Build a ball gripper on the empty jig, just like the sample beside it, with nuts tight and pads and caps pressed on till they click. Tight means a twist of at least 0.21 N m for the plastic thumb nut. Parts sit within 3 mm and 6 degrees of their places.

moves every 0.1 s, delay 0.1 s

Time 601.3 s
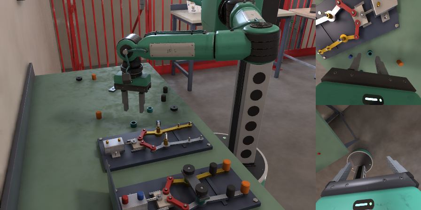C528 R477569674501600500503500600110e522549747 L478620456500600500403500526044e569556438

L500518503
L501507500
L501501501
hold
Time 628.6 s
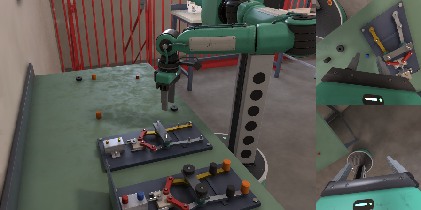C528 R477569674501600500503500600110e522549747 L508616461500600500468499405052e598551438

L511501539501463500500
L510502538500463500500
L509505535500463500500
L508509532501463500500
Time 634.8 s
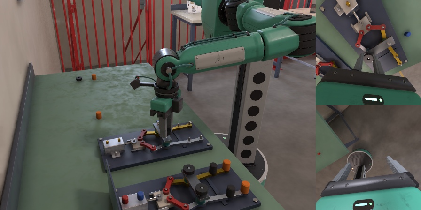C528 R477569674501600500503500600110e522549747 L505621424500600500544500590029e596551438

L500503500
hold
hold
hold
L501501500500524501500e500503499
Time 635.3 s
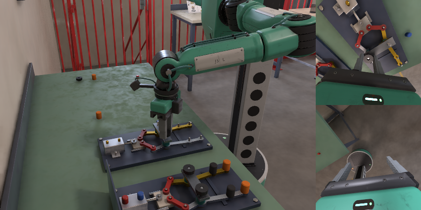C528 R477569674500600500503500600110e522549747 L505622424500600500543500590029e595551438

L501501500500547501500
L501501500500556500500
L501501500500557500500
L501501500500557500500
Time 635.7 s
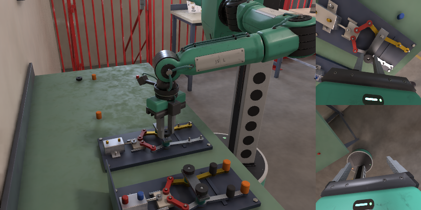C528 R477569674501600500503500600110e522549747 L505622424500600500589500545029e596551438

L501501500500558500500
L500501500500557500500
L500501500500557500500e499503499
L500501500500557500500
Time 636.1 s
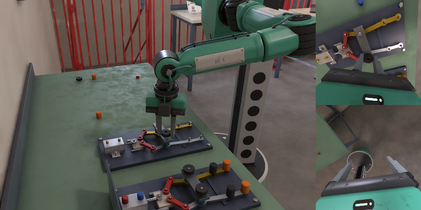C528 R477569674501600500503500600110e522549747 L505622424500600500596500473029e595551438

L500501500500557500500
L500501500500557501500
L500500500500557500500
L500500500500557500500
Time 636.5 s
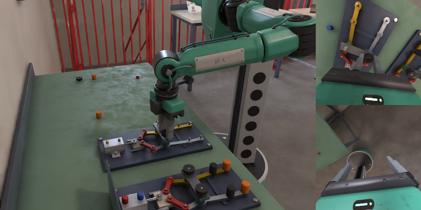C528 R477569674500600500503500600110e522549747 L505622424500600500544500410029e596551438

L500500500500558501500
L500500500500557501500
L500500500500557500500e500503499
L500500501500558500500
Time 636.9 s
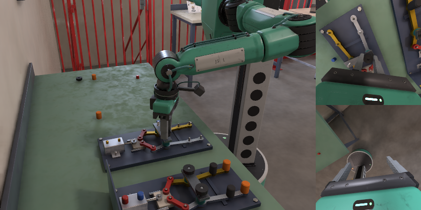C528 R477569674501600500503500600110e522549747 L505622424500600500452500413029e596551438

L500500501500557500500
L500500501500557500500
L500500501500557500500
L500500501500558500500
